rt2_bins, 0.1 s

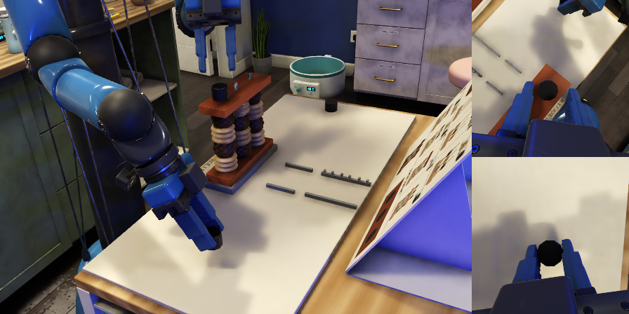R 656 -238 65, 40 23 -88, 50 -87 0, 30. L 497 -52 251, 33 -33 -88, -70 -71 0, 41. Base. Camera 1153 -615 559, -64 58 -50, 70 71 -7

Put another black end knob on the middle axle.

0 128 128 128 128 128 128 254 128 128 128 128 128 128 144 121 120 128
